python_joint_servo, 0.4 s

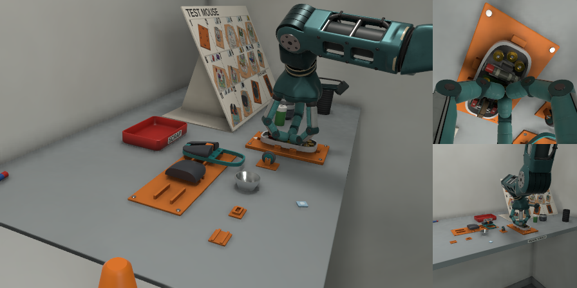R joints 54 10 83 -39 -84 -101, 239 -342 24, 0 0 -100, 68 74 0, 4, tips 0 -10 137, 9 5 137, -9 5 137. Torso joints 813. Base. Camera 633 317 307, -31 -87 -38, -95 30 8
arm.servo_j([0.950, 0.168, 1.451, -0.685, -1.471, -1.760])
arm.gripper.move(0.004)
arm.move_thumb(0.000, -0.010, 0.137)
arm.move_index(0.009, 0.005, 0.137)
arm.move_middle(-0.009, 0.005, 0.137)
torso.move(0.813)
base.move(0.000, 0.000, 0.000)

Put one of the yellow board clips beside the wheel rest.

arm.servo_j([0.949, 0.160, 1.469, -0.679, -1.451, -1.799])
arm.gripper.move(0.000)
arm.move_thumb(0.000, 0.001, 0.129)
arm.move_index(-0.005, -0.003, 0.124)
arm.move_middle(0.005, -0.002, 0.124)
